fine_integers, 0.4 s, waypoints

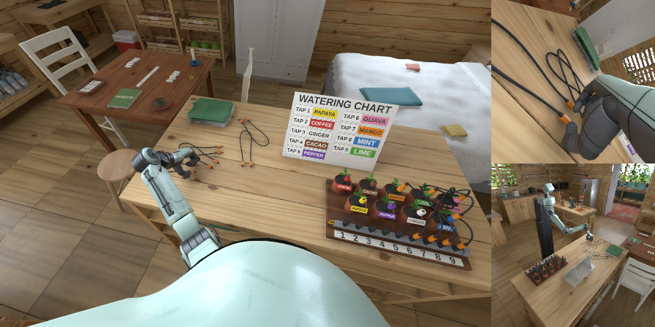R 552 381 844, 6 -37 -93, 100 7 4, 11, tips 22 35 128, 24 78 130, 8 52 90, -13 48 80. Base. Camera 102 18 1575, 59 15 -79, 25 -97 0
55167,38077,84397,19314,20476,-3359,1107,2241,3479,12836,2386,7777,13022,770,5216,8968,-1349,4849,7955,0,0,0

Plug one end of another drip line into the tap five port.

54858,38129,83087,19502,20318,-3401,1114,2230,3540,12773,2382,7793,13029,779,5220,8948,-1354,4798,7912,-1,0,-2
